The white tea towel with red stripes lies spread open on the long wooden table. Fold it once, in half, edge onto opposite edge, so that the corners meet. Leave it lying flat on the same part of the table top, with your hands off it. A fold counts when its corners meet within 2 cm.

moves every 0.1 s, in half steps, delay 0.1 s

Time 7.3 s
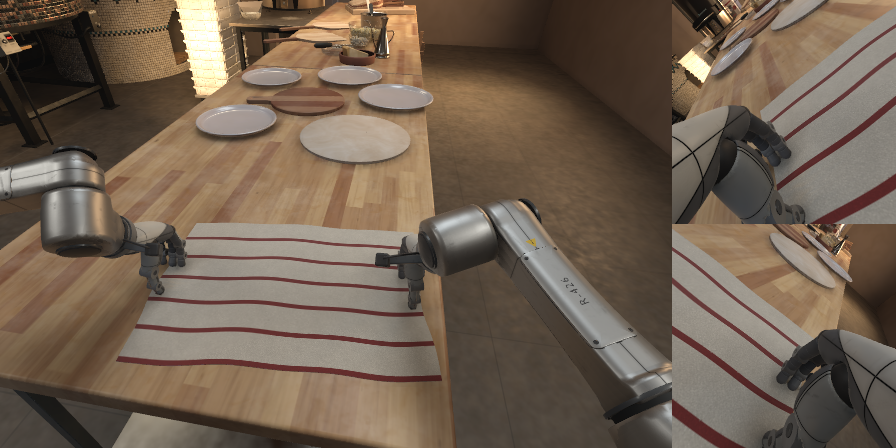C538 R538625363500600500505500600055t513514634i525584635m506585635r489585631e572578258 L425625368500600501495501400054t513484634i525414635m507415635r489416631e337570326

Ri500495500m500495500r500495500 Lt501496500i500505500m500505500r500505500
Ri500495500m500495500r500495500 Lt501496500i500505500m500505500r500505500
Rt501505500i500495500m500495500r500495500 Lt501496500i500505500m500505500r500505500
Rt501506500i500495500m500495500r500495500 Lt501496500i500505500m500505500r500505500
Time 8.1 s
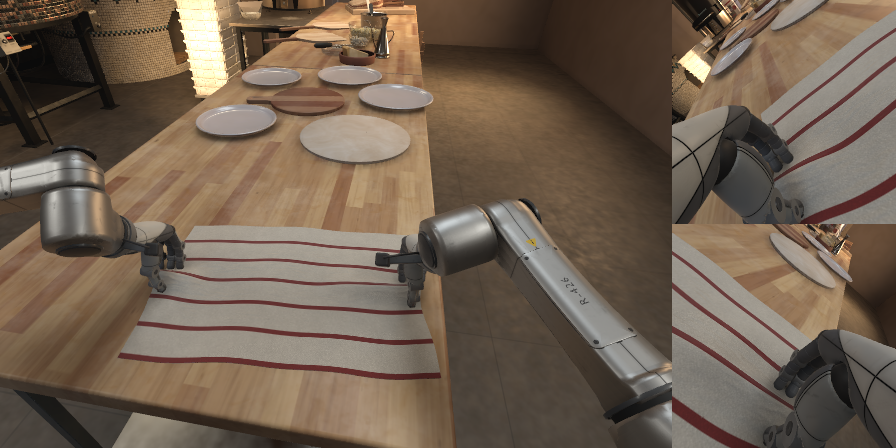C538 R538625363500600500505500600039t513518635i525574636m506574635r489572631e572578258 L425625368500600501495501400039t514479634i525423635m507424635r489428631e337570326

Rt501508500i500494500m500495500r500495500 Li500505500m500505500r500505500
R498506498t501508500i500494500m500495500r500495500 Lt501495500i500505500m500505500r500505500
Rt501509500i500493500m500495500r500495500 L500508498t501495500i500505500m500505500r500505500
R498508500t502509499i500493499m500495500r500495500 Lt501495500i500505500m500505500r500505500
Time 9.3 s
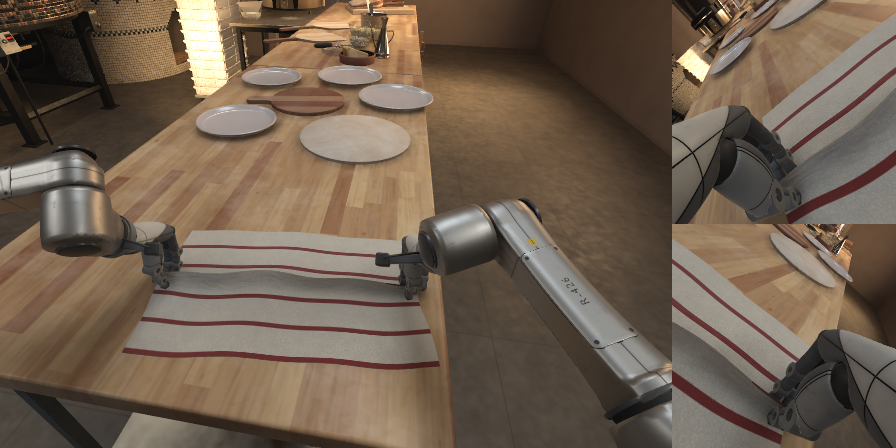C538 R538625363500600500505500600002t516536635i526554636m506555636r489553632e572578258 L425625368500600500495500400011t516467635i525440635m506441635r489447632e337570326

Rt502517495i497491497m500496498 Lt500498499i500505500m500505500
Rt504530488i495484493m500492495 Li500505500m500506500
Rt505540482i494479490m499490494 L498508500i500505499
Rt505539482 L498508498t501489498i499503499m500501499
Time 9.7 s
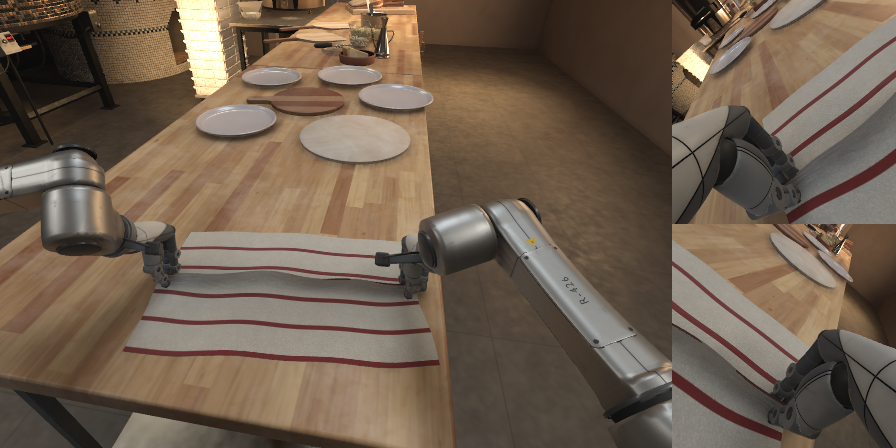C538 R538625363500600500505500600000t516537635i525552635m507554635r489552632e572578258 L425625368500600500495500400004t516467635i525446636m507447635r489449632e337570326

Rt505539482 Lt503475493i497508496m499503497
Rt505539482m500489494 L498510498t505463485i496514492m499506495
Rt505539482 Lt505462483i496518491m499510495
Rt505538482 Lt505463483
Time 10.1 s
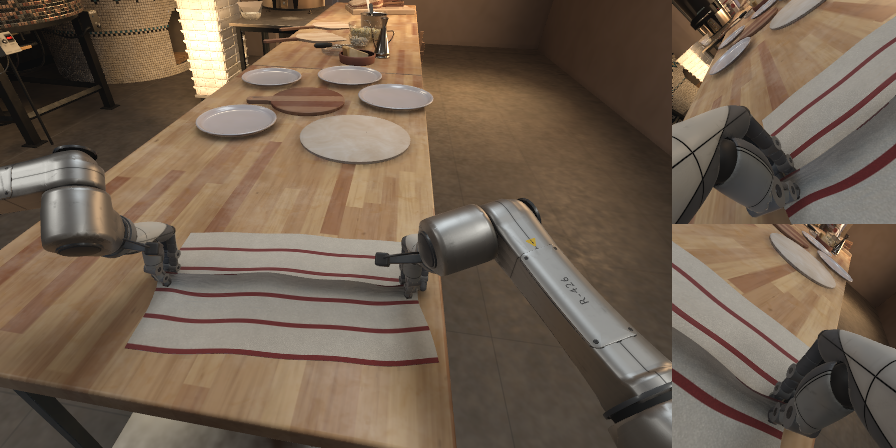C538 R538625363500600500505500600000t516538635i524552635m506554636r489552632e572578258 L425625368500600500495500400001t516462634i524446635m506445635r489449632e337570326

Rt505538482 Lt504464484
Rt505538482 Lt505464483
Rt505538482 Lt505463483i496519491
Rt505538482 Lt505463483m500511494
Rt505538482 Lt505463483
R500508498t505538482 L498510498t505463483m499512494
Rt505538482 Lt505463483
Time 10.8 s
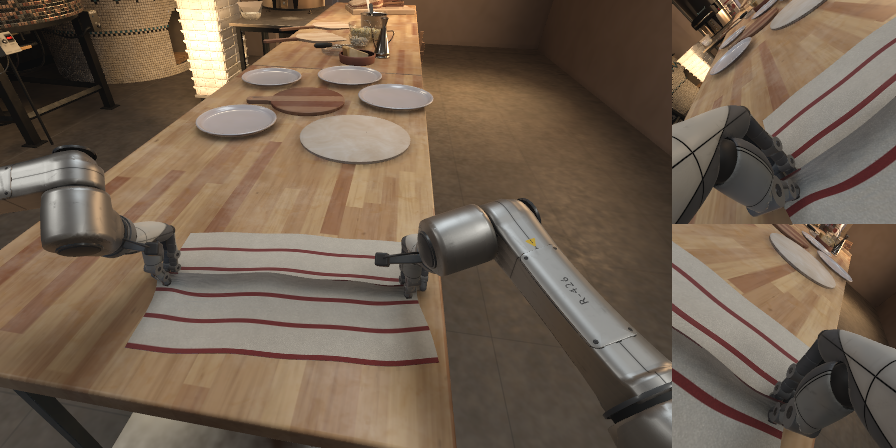C538 R538625363500600500505500600000t516538635i524552635m506554636r489552632e572578258 L425625368500600500495500400000t516462634i526447635m507445635r489449632e337570326

R500502498498500498500t505538482 L500504498t505463483
R500490498496502496500t505538482 L500492498498502502500t505463483
R498474498496502496500t505538482 L500476498496504504500t505463483
R498460496496502494500t505538482 L498460496496504506500t505462483
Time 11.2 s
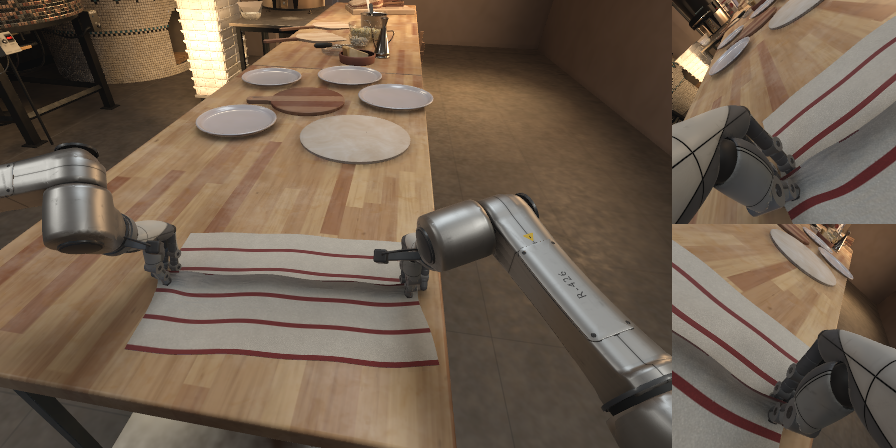C538 R538624363501600498506502600000t516538635i524552635m506554636r489552632e572577259 L425624369498600499494499400000t516462635i526447635m502446635r489450631e338569326

R495448492494504494500t505538482 L498450494495504508500t505462483
R495440490491504493500t505538482 L500440496493506509500t505463482
R495432488489504491500t505538482 L500434496493508509500t505463482
R495426482489506491500t505538482 L500426494491508511500t505463482
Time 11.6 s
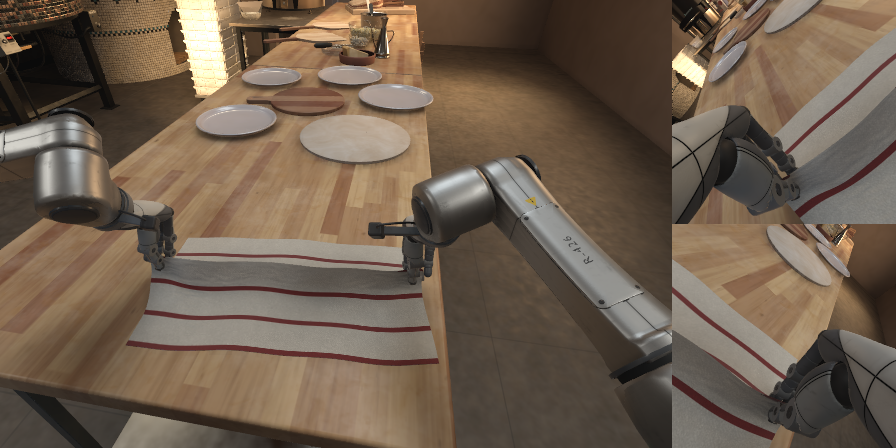C538 R538612361506600493508507599000t516538635i524552635m506554636r489552632e572570262 L425612368492600495490494401000t516462635i526446635m502446635r489450631e339562328

R494420472487506491500t505538482 L499422490491508513500t505463482
R495420460487506489500t505538482e499458514 L499420486491510515500t505463482e523456512
R495426450487506489500t505538482e499460512 L499426484489510515500t505463482
R492436444485506489500t505538482e501460508 L501436480489508513500t505463482
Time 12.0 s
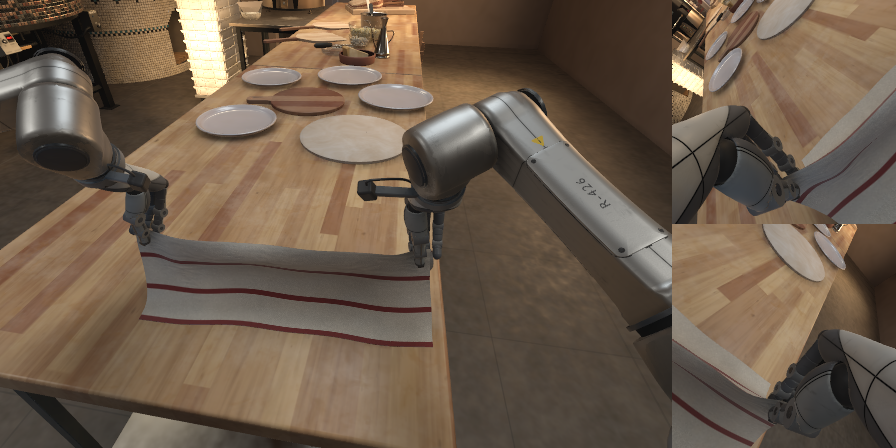C538 R538596354513598484514514598000t517539635i524552635m506554636r489552632e572560265 L425596365482598489484486402000t516462635i526446635m502446635r489450631e343551330

R492446442485506491500t505538482e504466500 L501448480491508513500t505463482
R494456442487506491500t505538482e504476498 L501458480493508511500t505463482
R494468446489504493500t505538482e504474496 L501468482493506509500t505463482e516460503
R493478454491502493500t505538482e504466494 L499478484495506508500t505463482e512460501
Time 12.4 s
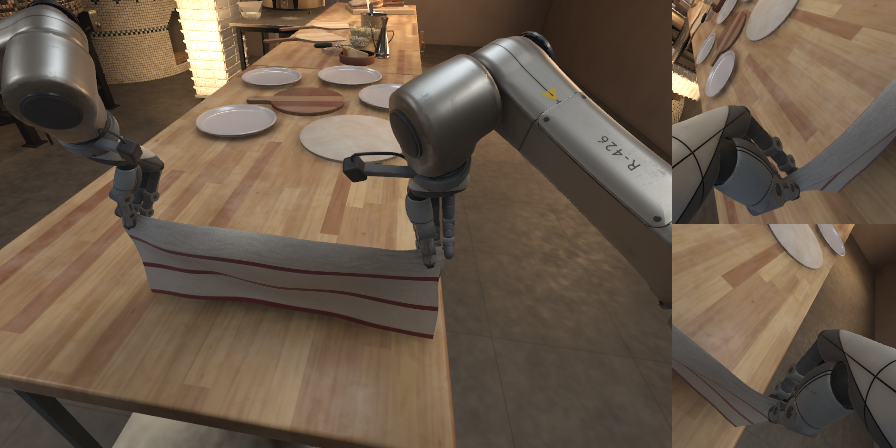C538 R537585342519595475519522596000t517539635i524553635m506554636r489552632e574552264 L425585361473595484480478404000t516462635i526446635m502445636r489450631e347543332

R493482462492502495500t505538482e504466494 L499482486496504506500t505463482e512470501
R494490466494502496500t505538482e502474496 L497490488496504506500t505463482e512480501
R496494476496502498500t505538482e502482496 L497492492496502504500t505463482e506484500
Rt505538482e498492502 Lt505463482e504490500
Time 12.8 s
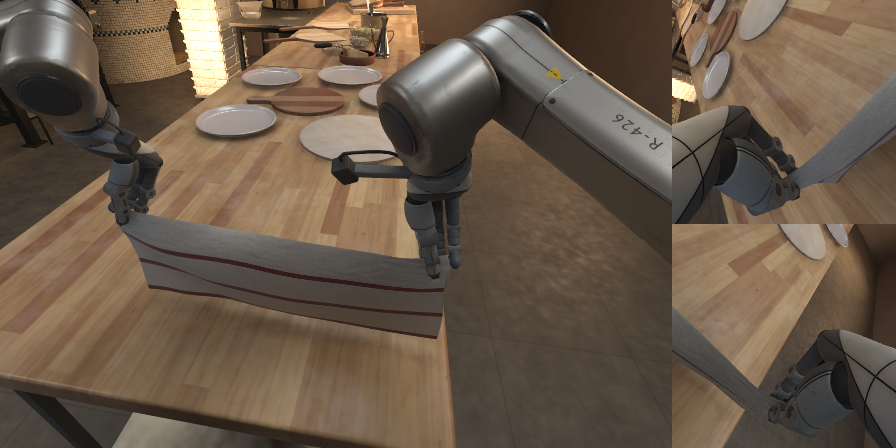C538 R536582334521593470522525594000t517539635i524553635m506554636r489552632e575545261 L425582359468593482478474406000t516462635i526446635m502445636r489450631e350536332

Rt505538482 Lt505463482
Rt505538482 Lt505463482
R498498498t505538482 Lt505463482
Rt505538482 Lt505463482
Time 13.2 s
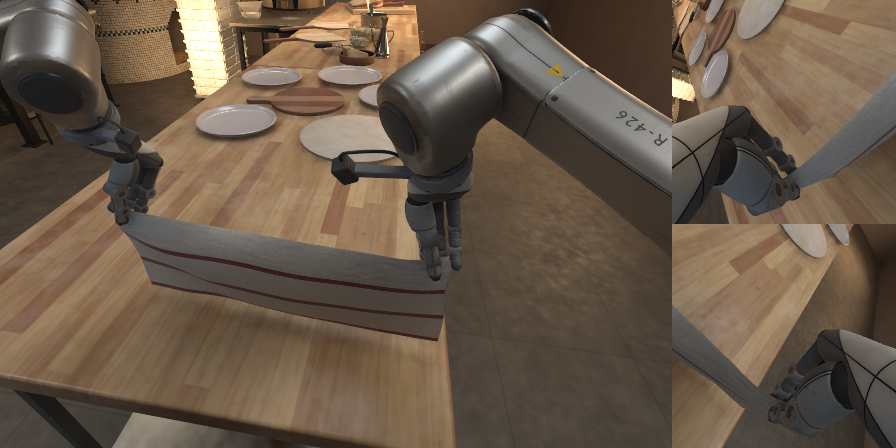C538 R536582334521593469522526594000t517539635i524553635m506554636r489552632e575544260 L425582359467593481478474406000t516462635i526446635m502445636r489450631e350534332

Rt505537482 Lt505463482
Rt505537482 Lt505463482
Rt505538482 Lt505463482
Rt505538482 Lt505463482
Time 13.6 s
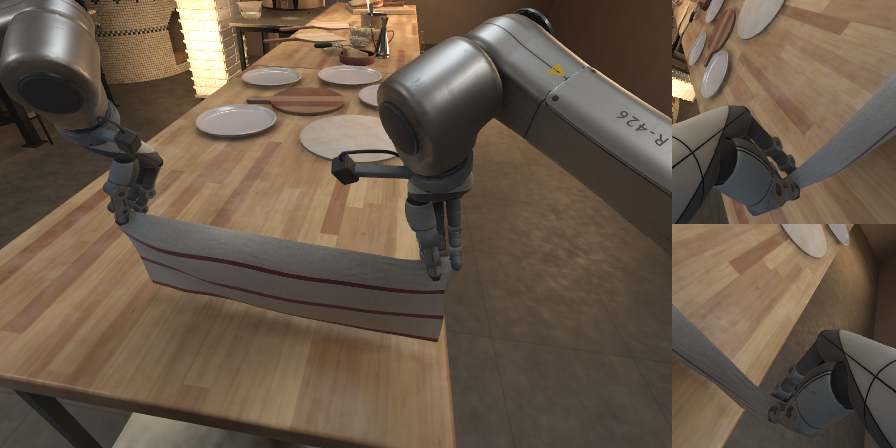C538 R536582334521593470522526594000t517539635i524553635m506554636r489552632e575544260 L425582358467593481478474406000t516462635i526446635m502445636r489450631e350534332

Rt505537482 Lt505463482
Rt505537482 Lt505463482
Rt505537482 Lt505463482
Rt505537482 Lt505463482
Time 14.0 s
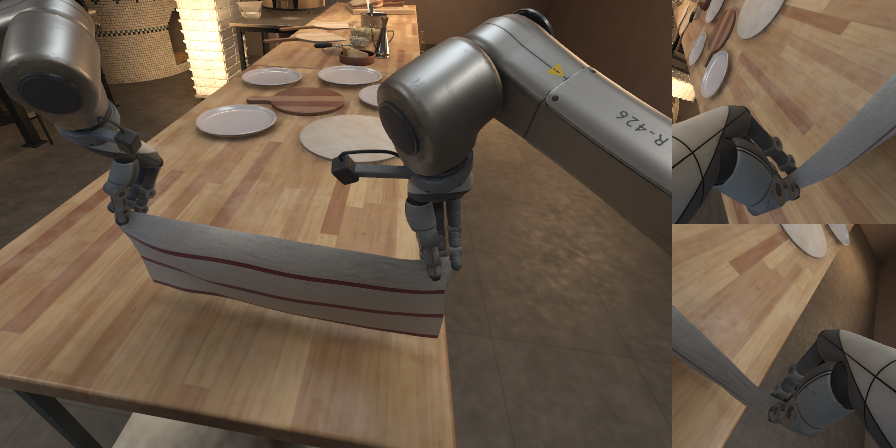C538 R536582334521593470522526594000t517539635i524553635m506554636r489552632e575544260 L425582358467593481478474406000t516462635i526446635m502445636r489450631e350534332

Rt505537482 Lt505463482
Rt505537482 Lt505463482
Rt505537482 Lt505463482
Rt505537482 Lt505463482
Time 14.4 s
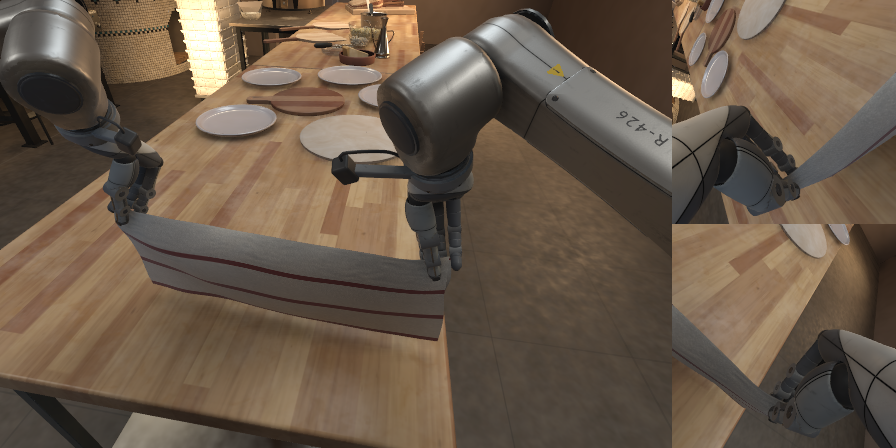C538 R536582334521593470522526594000t517539635i524553635m506554636r489552632e575544260 L425582358467593481478474406000t516462635i526446635m502445636r489450631e350534332

R500498502t505537482 L498500504t505463482
R503502516500502500500t505537482 L501504518500500498500t505463482
R506508528500502502500t505537482 L502508530500500496500t505463483
R507514536500502504500t505537482 L503516536500500494500t505463483
